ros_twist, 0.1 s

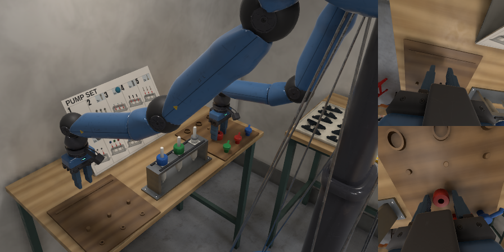R 456 -202 829, 0 0 -100, 0 -100 0, 54. L 573 394 887, 0 0 -100, 0 -100 0, 30. Base. Camera -261 859 1710, 53 -64 -55, -76 -65 2

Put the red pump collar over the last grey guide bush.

right_twist: {linear: {x: -0.002, y: 0.010, z: 0.001}, angular: {x: 0.00, y: 0.00, z: 0.00}}
right_gripper: {position: 0.035}
left_twist: {linear: {x: 0.000, y: 0.000, z: 0.000}, angular: {x: 0.00, y: 0.00, z: 0.00}}
left_gripper: {position: 0.030}
cmd_vel: {linear: {x: 0.000, y: 0.000}, angular: {z: 0.00}}
